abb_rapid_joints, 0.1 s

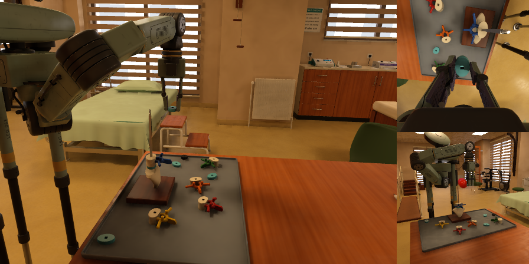R joints 35 117 -64 113 -54 100 -20, 540 198 294, 0 0 -100, -94 -33 0, 27. Torso joints 619. Base. Camera 874 -642 501, -26 91 -32, 96 29 2
MoveAbsJ [34.5,116.9,-63.8,113.4,-54.5,100.5,-20.4], vmax, fine, tool0;
g_MoveTo 27.0;
Set_torso [619.4];
Set_base [0.0,0.0,0.0];

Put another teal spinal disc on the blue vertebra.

MoveAbsJ [38.3,118.5,-59.7,113.5,-51.1,102.6,-17.5], vmax, fine, tool0;
g_MoveTo 21.4;
Set_base [0.1,0.1,0.0];
